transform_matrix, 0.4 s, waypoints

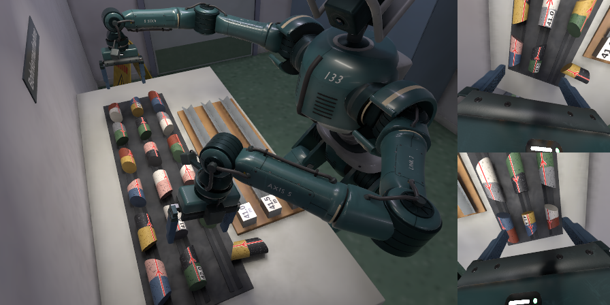R 589 -430 150, 6 9 -99, 100 0 6, 110. L 548 240 163, 27 -1 -96, -96 -1 -27, 110. Base. Camera 623 591 732, -27 -66 -70, -92 39 -1
right matrix: -0.006 0.998 0.060 0.589 0.996 0.001 0.085 -0.430 0.085 0.060 -0.995 0.150; gripper: 0.110
left matrix: 0.004 -0.963 0.271 0.548 -1.000 -0.006 -0.006 0.240 0.008 -0.271 -0.963 0.163; gripper: 0.110
base: 0.000 0.000 0.000

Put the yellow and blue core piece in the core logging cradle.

right matrix: -0.011 1.000 0.011 0.580 1.000 0.011 -0.006 -0.450 -0.006 0.011 -1.000 0.157
